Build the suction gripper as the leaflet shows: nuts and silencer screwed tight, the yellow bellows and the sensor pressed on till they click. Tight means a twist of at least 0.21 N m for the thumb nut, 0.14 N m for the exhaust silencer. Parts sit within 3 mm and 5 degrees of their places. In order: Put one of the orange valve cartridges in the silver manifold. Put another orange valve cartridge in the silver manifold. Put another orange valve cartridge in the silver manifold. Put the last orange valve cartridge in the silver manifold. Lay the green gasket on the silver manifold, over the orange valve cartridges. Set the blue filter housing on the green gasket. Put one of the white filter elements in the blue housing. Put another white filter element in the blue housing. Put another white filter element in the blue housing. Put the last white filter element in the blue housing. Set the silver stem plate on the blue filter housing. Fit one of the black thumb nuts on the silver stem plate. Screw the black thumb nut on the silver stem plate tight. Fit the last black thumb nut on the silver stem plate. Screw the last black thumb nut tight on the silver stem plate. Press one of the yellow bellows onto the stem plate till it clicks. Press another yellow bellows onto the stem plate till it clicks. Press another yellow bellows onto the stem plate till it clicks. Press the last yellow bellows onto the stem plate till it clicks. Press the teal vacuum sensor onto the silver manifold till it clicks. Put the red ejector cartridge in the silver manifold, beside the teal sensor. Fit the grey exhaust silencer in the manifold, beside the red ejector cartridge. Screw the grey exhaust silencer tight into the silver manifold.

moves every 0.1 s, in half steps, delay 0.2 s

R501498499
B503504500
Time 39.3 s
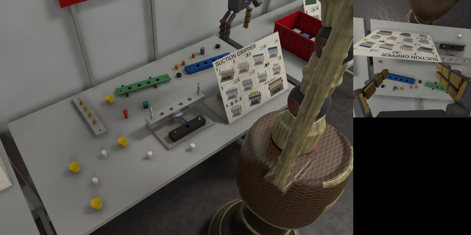C547 R556670534500600499428499431132e593558445

B511514500
R497496497 B519525500
B523530500
B520526500
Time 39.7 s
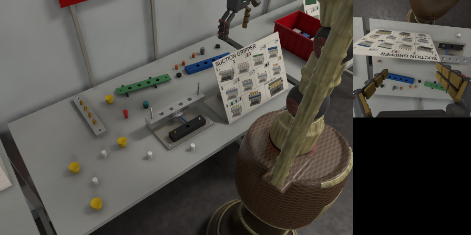C547 R551669533499600499427499431132e586559445

B512515500
hold
hold
hold
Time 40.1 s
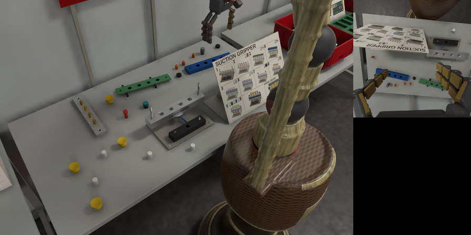C547 R539670532500600500428500431132e578558443

hold
hold
R494500500500500500460
R500502503500498500460
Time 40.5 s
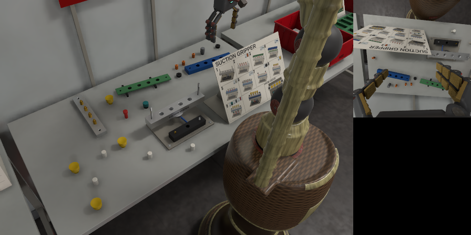C547 R541670532500600499428499431132e578559444

R495512512500494500460
R483528525500490500500
R465546541500484500500
R455562553501478501460
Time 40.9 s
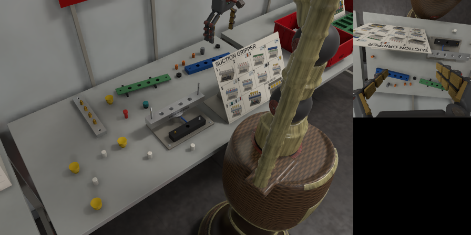C547 R539672535500600499430499428130e576560448

R451568558501476501460
R452568559501476501460
R452566556501476501460
R452566556503474500460
